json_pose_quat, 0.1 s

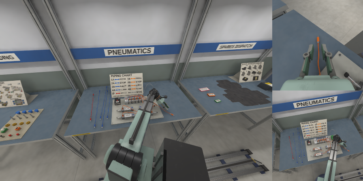R -180 -610 67, -77 29 -58, 34 94 1, 24. Base. Camera -22 88 852, 20 -74 -65, -96 -27 0
{"arm": {"position": [-0.180, -0.610, 0.067], "rotation": [0.452, -0.153, -0.875, -0.084], "gripper": 0.024}, "base": [0.000, 0.000, 0.000]}

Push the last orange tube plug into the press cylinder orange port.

{"arm": {"position": [-0.181, -0.611, 0.067], "rotation": [0.455, -0.149, -0.874, -0.081]}}
